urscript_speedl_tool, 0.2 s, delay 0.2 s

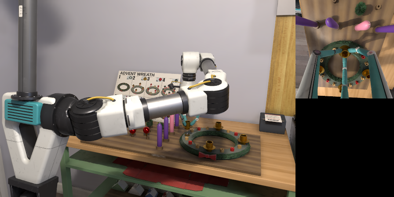R 183 421 1145, -1 100 -1, 74 1 67, 23, tips 0 -16 198, 16 10 199, -16 9 199. Base. Camera 1371, 0 25 97, 100 1 0

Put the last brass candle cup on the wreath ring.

speedl(in_tool([0.000, -0.001, 0.002, 0.00, 0.00, 0.00]), a=5)
rq_move(244)
set_thumb([0.000, 0.000, 0.000])
set_index([0.000, 0.000, 0.000])
set_middle([0.003, 0.008, -0.003])
set_base([0.000, 0.000, 0.00])
